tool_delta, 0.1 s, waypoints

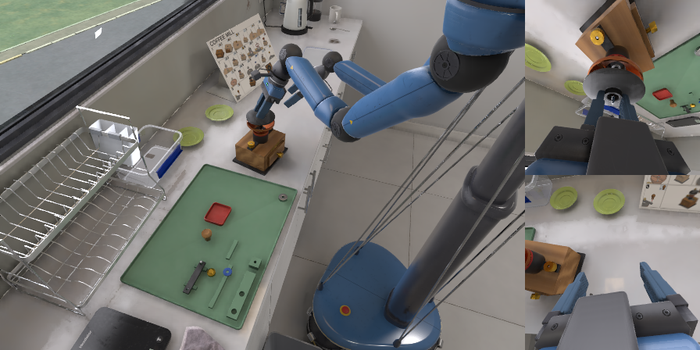R 120 735 1171, -64 75 13, 20 0 98, 94. L -4 676 978, -44 89 -9, 22 1 -98, 29. Base. Camera 1737, 1 71 70, 100 -1 0

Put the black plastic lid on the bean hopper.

R501501500499500501500 L502501502500500500472 B500500500
